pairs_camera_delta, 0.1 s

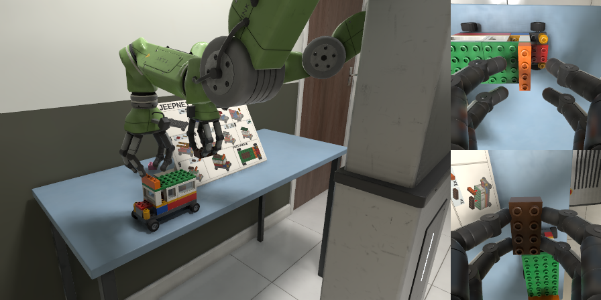R -60 -2 853, 1 95 32, 64 24 -73, 25, tips 18 -20 146, 18 21 146, -18 21 146, -18 -20 146. L -188 42 710, -1 95 31, -73 20 -65, 39, tips 18 27 146, 18 -28 147, -18 -27 146, -18 27 146. Base. Camera 413, 0 -95 -31

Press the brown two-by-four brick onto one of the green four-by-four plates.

R: position x=+0 y=+0 z=+0 grip=-15 thumb thumb_x=+0 thumb_y=+22 thumb_z=-9 index index_x=+0 index_y=-32 index_z=-15 middle middle_x=+0 middle_y=-31 middle_z=-14 ring ring_x=+0 ring_y=+31 ring_z=-14 | L: position x=-2 y=-1 z=+1 grip=+2 thumb thumb_x=+0 thumb_y=+1 thumb_z=+0 index index_x=+0 index_y=-2 index_z=+0 middle middle_x=+0 middle_y=-2 middle_z=+0 ring ring_x=+0 ring_y=+1 ring_z=+0 | base forward=+0 left=+0 turn_left=+0.0
